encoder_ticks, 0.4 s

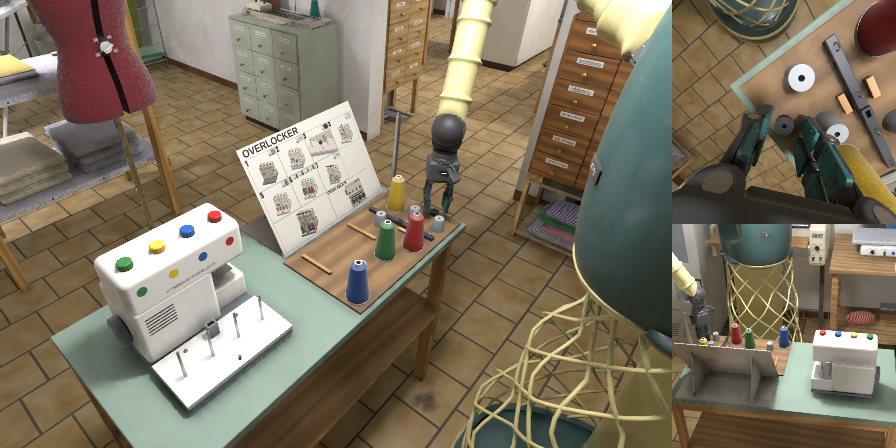R joints 124 46 0 130 -121 -27 -21, 450 -396 52, 0 0 -100, 97 26 0, 38. Torso joints 780. Camera 402 705 794, 24 -76 -61, -95 -30 0
3454,2568,2048,3522,673,1737,1804,38,780

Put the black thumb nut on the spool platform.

3416,2576,2070,3504,652,1732,1815,38,780
